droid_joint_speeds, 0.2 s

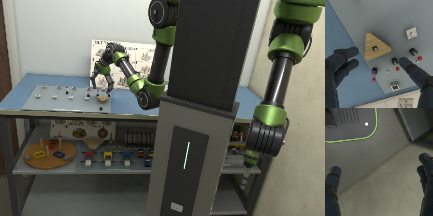R joints 0 -47 123 0 -104 0, 128 -220 758, 21 0 -98, 98 0 21, 126, tips 0 -75 146, 12 74 147, -12 74 147. L joints 62 1 118 -19 -83 -154, 250 610 929, 0 0 -100, -2 100 0, 67, tips 0 43 145, 12 -42 147, -12 -42 147. Torso joints 653. Base. Camera -975 -148 1509, 86 28 -42, 36 -93 12

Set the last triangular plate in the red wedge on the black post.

[0.00, 0.00, 0.00, 0.00, 0.00, 0.00, 0.00, 0.000, 0.000, 0.000, 0.000, 0.000, 0.000, 0.000, 0.000, 0.000, 0.03, -0.10, -0.18, 0.03, 0.28, 0.03, 0.46, 0.000, 0.000, 0.000, 0.000, 0.000, 0.000, 0.000, 0.000, 0.000, 0.000, 0.000, 0.000, 0.00]
